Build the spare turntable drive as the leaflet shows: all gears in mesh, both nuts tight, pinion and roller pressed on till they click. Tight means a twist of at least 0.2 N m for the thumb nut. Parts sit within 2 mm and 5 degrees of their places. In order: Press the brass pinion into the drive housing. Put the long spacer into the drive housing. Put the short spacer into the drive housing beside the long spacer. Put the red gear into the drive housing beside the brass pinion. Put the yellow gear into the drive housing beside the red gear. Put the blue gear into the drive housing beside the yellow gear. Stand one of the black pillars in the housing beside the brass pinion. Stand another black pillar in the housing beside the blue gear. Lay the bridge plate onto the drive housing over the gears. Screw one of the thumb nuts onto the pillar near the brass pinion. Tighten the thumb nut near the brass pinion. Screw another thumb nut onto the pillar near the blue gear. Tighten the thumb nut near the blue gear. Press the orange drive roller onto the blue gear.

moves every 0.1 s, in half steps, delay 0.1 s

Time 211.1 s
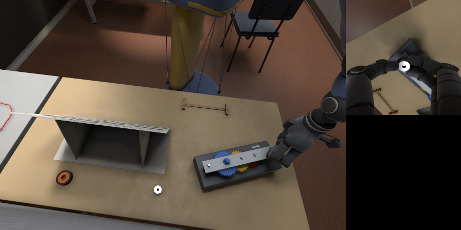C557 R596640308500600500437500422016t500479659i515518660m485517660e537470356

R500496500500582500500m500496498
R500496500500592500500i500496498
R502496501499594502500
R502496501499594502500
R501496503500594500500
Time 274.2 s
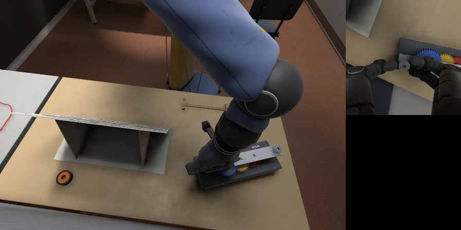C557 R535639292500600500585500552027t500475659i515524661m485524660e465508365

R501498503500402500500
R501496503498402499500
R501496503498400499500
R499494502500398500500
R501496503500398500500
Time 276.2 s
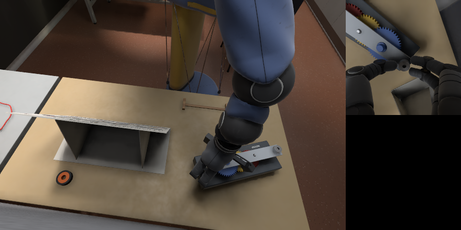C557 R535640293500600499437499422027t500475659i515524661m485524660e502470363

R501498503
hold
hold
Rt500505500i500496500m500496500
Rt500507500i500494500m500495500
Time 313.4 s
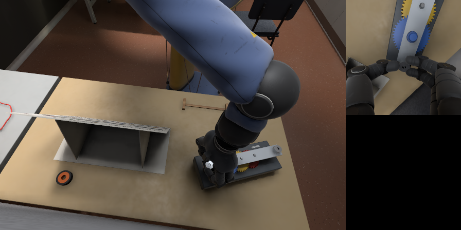C557 R535641293500600499539499408012t500480658i515513659m485516660e461519365

R499496502500492500500
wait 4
Rt500509496i500496499m500492496
R501496503t500513493i500492497m500489494
Rt500515492i500491496m500487493
hold
R499496502500502500500
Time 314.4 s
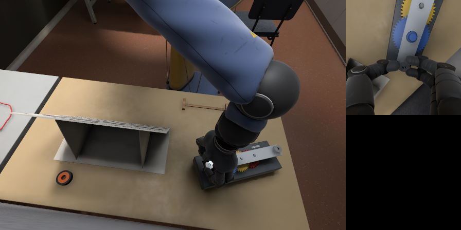C557 R535641293500600499542499409011t500481658i515513660m485516660e461519365

R499496502500504500500m500487493
R501496503500508500500
R501498503500510500500
R501498503500512500500
R501496503500514500500
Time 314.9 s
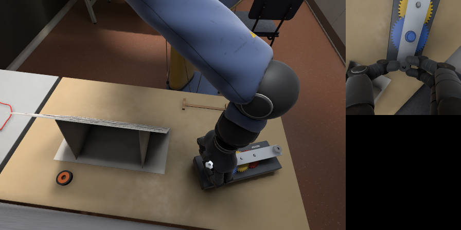C557 R535641293500600499536499407011t500481658i515513660m485516660e461519366

R501496503500516500500
R501498503500514500500
R501498503500510500500
R501496503499508502500
R501498503499508502500
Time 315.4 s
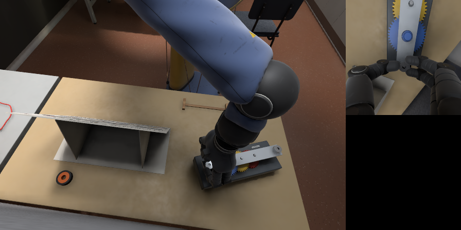C557 R535641293500600499526499403011t500481658i515513659m485516660e461520365

R501498503500506500500
R501496503500506500500
R501496503500506500500
R501498503500506500500
R499496502500506500500
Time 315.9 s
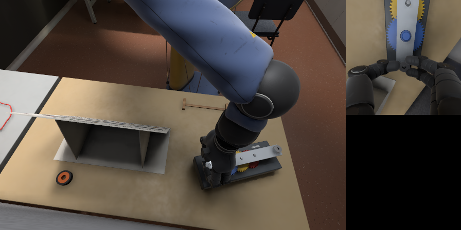C557 R535641293500600499522499402011t500481658i515513659m485516660e461520366

R499496502500508500500
hold
R499496502500506500500
R499496502500506500500i500493497m500486492
R501496503500508500500
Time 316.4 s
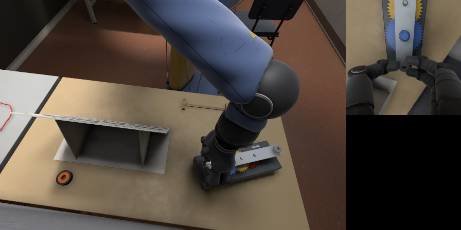C557 R535641293500600499518499402011t500481658i515513660m485516660e461520366

R501496503500508500500
R501496503500506500500
R499496502500506500500
R499496502499508502500
R499496502499508502500
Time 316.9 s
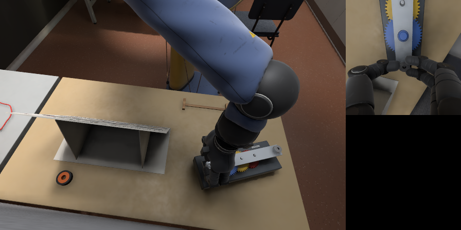C557 R535641293500600499513499401011t500481658i515513660m485516660e461520366

R501496503500506500500
R501496503500506500500
R501496503500508500500
R501496503500508500500
R499498502500506500500
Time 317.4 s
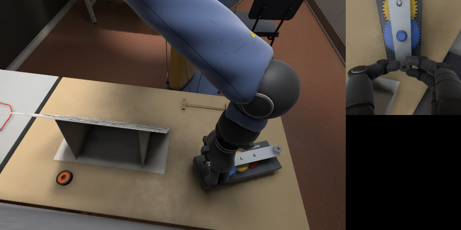C557 R535641293500600499509499400011t500481658i515513660m485517660e461520366

R501498503500506500500
R501496503500500500500
hold
hold
hold
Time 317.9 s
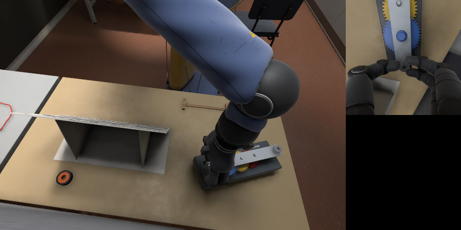C557 R535641293500600499509499400011t500481658i515513660m485517660e460520366

hold
Rt500510495i500495498m500490495
Rt500502499i500499500m500497499
Rt500499500i500501500m500501500
Rt500498500i500502500m500502500
Rt500497500i500504500m500503500
Rt500495500i500508500m500505499
R498496503t500486501i500516500m500513499
Rt500489501i500515500
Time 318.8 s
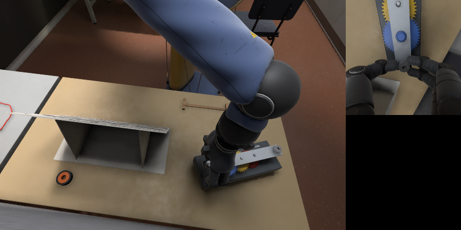C557 R536641293500600499509499400022t500476658i515518660m485522660e461520366

Rt500494501i500510500m500508500
Rt500500499m500502500
hold
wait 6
R498498503
R498496503
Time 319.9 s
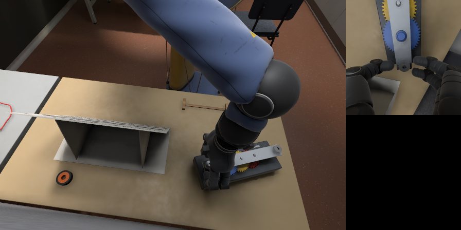C557 R535641293500600499508499400040t500468658i515531660m485531660e460520366

R498492503
R499488502
R501482503
R501474503
R500468504
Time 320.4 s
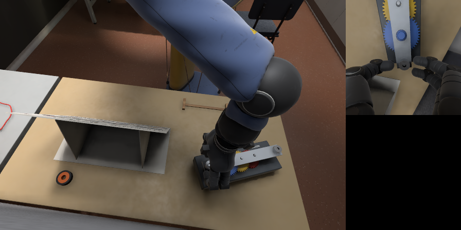C557 R535638293500600499509499400040t500468658i515531660m485531660e460518366

R500470504e502488501
R501482503e506492497
Re505502496
R499496502
R498496503
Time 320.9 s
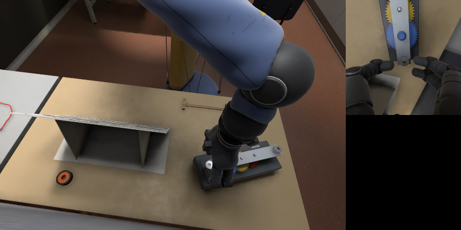C557 R535634293500600499508499400040t500468658i515531660m485531660e460515367

hold
hold
hold
R498496503
hold
R500496504
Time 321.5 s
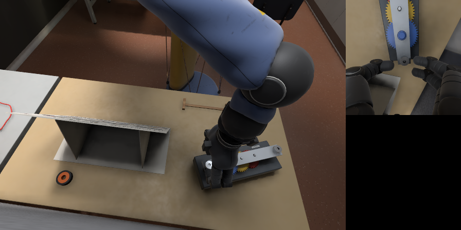C557 R535634293500600499508499400040t500468658i515531660m485531660e460515367

hold
Rt500499500i500501500m500501500
R497496498500496500500t500494505i500509508m500509508
R492496490500492500500t500491508e507500495
R487496483500486500500i500507506m500507506e513488494
R484496477500482500500e511496493
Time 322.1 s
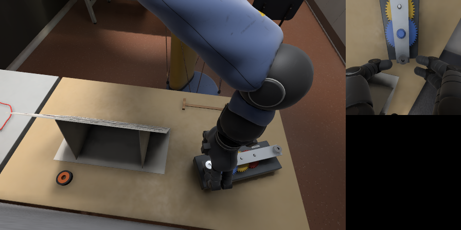C557 R533634291500600499515499401057t500460665i515539667m485539667e462513366

R479494469500476500500e510506492
R471494462500472500500e511512490
R461500463500468500500e507512492
R453506466497464501500
R446510473497462501500
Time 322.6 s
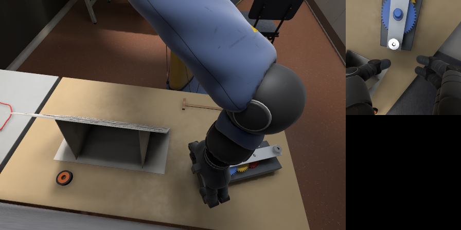C557 R523635280500600499545499410058t500459666i515539667m485539667e463512365

R442512480500464500500
R440516488500464500500
R440520495499464502500
R443522502499466502500
R441522505498470499500
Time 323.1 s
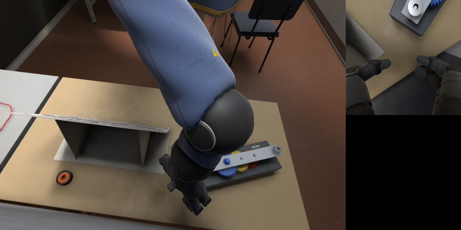C557 R507641277500600500572500430058t500459666i515539667m485539667e463507367

R440518507498480499500
R439514509
R439510509
R439508509
R439506509
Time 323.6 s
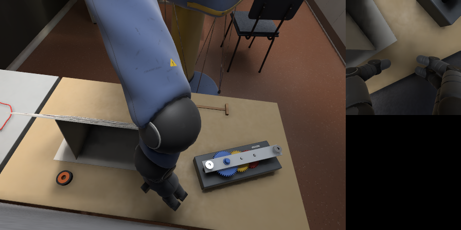C557 R493646278500600500576500435058t500459666i515539667m485539667e461502370

R439504509
R438500508
R438500508
R437498509
R434498510
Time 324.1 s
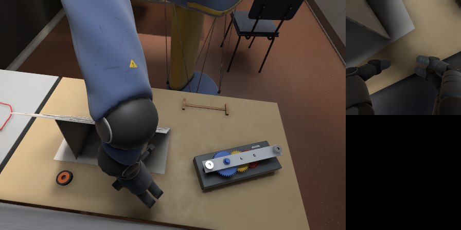C557 R476647280500600500576500434058t500459666i515539667m485539667e458498373

R434496510
R434496510
R436496511
R438496510
R438496510
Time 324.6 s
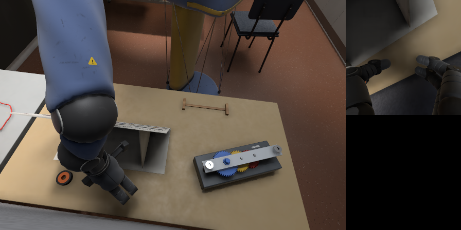C557 R458647282500600500576499434058t500459666i515539667m485539667e456495377

R438498510
R437500509
R438498508
R437498509
R437496509
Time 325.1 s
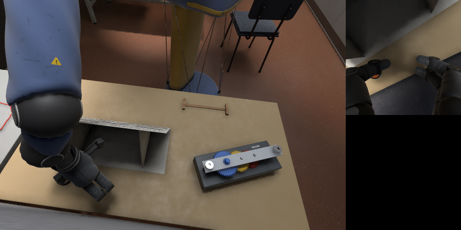C557 R441648284501600500576499434058t500459666i515539667m485539667e454495378

R437498509
R436502507
R438506508
R439508506
R443510506
